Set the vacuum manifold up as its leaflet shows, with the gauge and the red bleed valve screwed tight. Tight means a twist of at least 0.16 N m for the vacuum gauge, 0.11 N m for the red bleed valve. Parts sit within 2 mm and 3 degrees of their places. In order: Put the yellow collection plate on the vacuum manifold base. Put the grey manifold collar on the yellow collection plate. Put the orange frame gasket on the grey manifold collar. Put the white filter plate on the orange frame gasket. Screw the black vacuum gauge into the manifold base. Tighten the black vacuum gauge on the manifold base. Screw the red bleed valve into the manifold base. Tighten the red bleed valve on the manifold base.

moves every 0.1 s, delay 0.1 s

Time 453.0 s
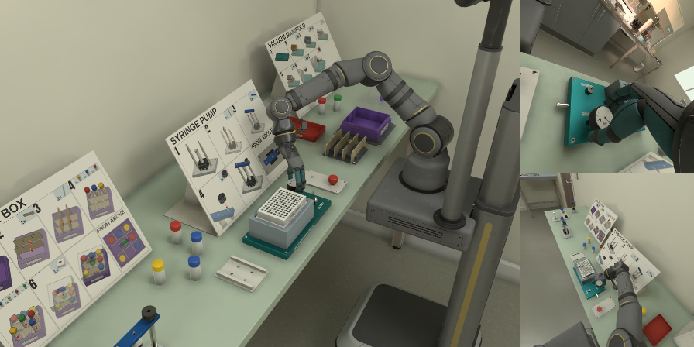C534 R524725572499600499534500406054t512506605i518573606m503573606e580664626

R499501502501437499500
R500500501501457499500
hold
R501500501501491500500
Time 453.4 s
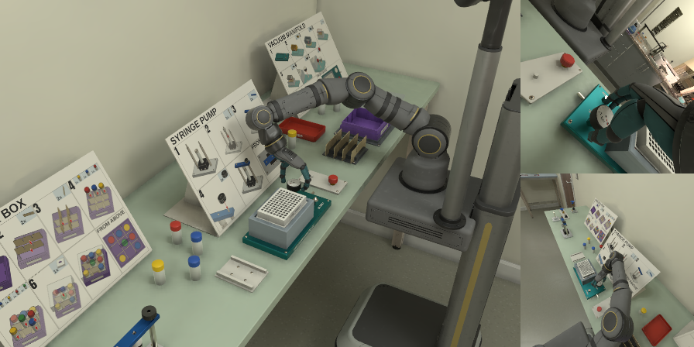C534 R523726573500600499590499456054t512506605i518573606m503573606e569675615

hold
hold
hold
Rt500504500i500496500m500495500
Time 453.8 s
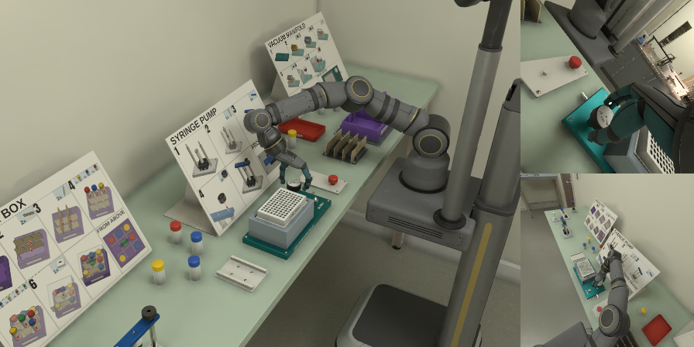C534 R523726573500600500593500464054t512506605i518573606m503573606e568676613

Rt500505500
Ri500496500m500495500
Rt500504500i500495500m500494500
Rt500504500i500495500m500494500
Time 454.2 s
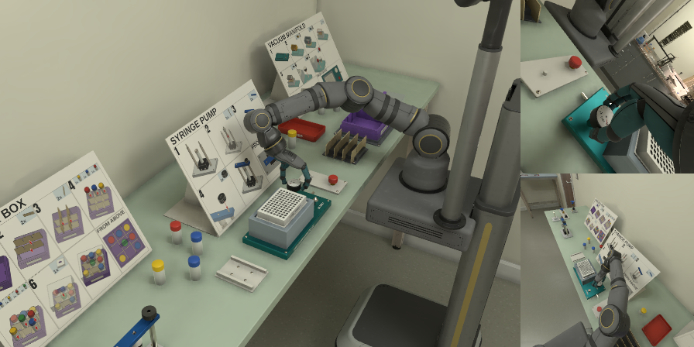C534 R523726573500600500593500463045t512510605i518568606m503568606e568676613

Rt500504500i500495500m500494500
Rt500504500i500494500m500499500
Rt500499500i500494500m500500499
Rt500503500i500498500m500497499
Rt501507499i499496499m500495499
R500500501500508500500t501512498i499493498m500494499
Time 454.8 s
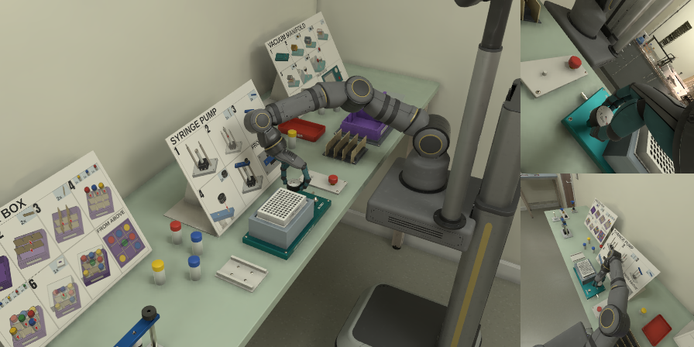C534 R523726572500600500593500463038t512513605i518563606m503564605e568676613

R500500501500527500500
R501499500500547500500
R501499500500561500500
R501499500500568500500
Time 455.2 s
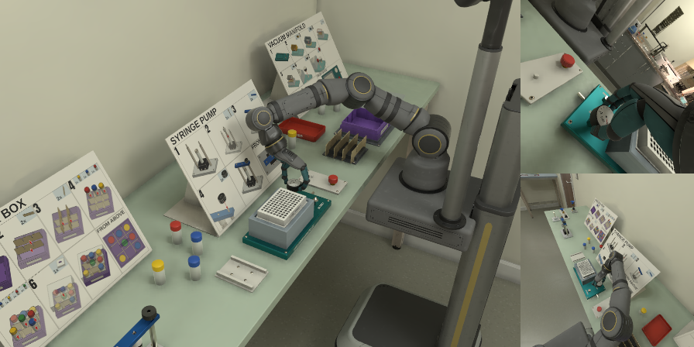C534 R523726572500600500584500446036t513515604i518563605m503563606e570673617

R501499500500571500500
R501499499499572500500
R501499499499572500500
R500499499499572500500
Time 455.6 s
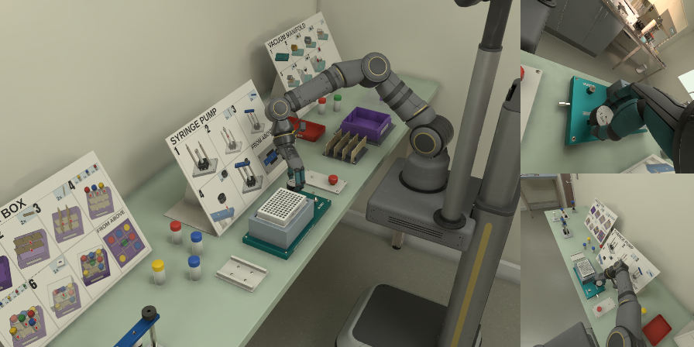C534 R524726572500600501527501404036t513514604i518562605m503563606e583661627

R500499500499571500500
R500499500500571500500
R500500501500571500500
R499500501500568500500
